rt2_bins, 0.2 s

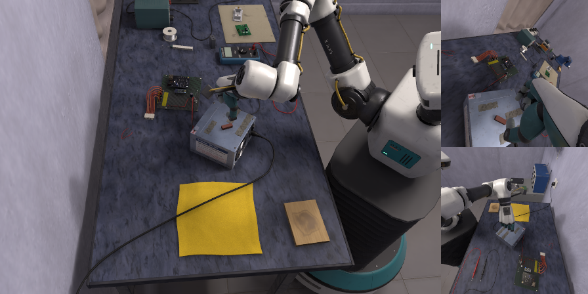R 367 -436 152, 0 0 -100, -50 -87 0, 25, tips 16 19 111, 16 75 113, 6 44 72, -10 40 64, -21 39 58. Camera 919 -51 869, -49 -35 -80, -64 77 6

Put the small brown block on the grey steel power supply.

0 128 122 146 128 128 128 135 128 120 138 128 135 136 128 128 128 128 128 129 128 128 129
